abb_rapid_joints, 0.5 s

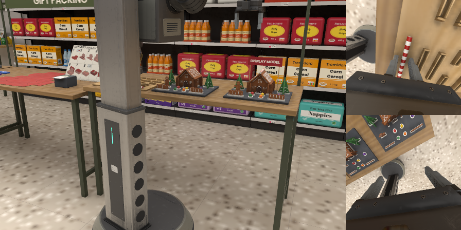R joints -30 141 33 126 -57 29 162, 422 -341 1245, 0 0 -100, 0 -100 0, 110. L joints 73 56 -123 123 -53 -32 74, 308 356 874, 0 0 -100, 97 26 0, 28. Torso joints 883. Base. Camera -988 -1056 1285, 73 62 -31, 65 -76 0
T_ROB_R: MoveAbsJ [-29.7,140.6,33.3,125.5,-56.8,28.8,162.1], vmax, fine, tool0;
T_ROB_R: g_MoveTo 110.0;
T_ROB_L: MoveAbsJ [73.2,55.8,-122.7,123.0,-53.0,-31.9,74.4], vmax, fine, tool0;
T_ROB_L: g_MoveTo 27.7;
Set_torso [882.5];
Set_base [0.0,0.0,0.0];

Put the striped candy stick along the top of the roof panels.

T_ROB_L: MoveAbsJ [73.1,55.8,-122.7,122.8,-52.9,-31.9,74.1], vmax, fine, tool0;
T_ROB_L: g_MoveTo 9.8;
Set_base [0.1,0.0,0.0];
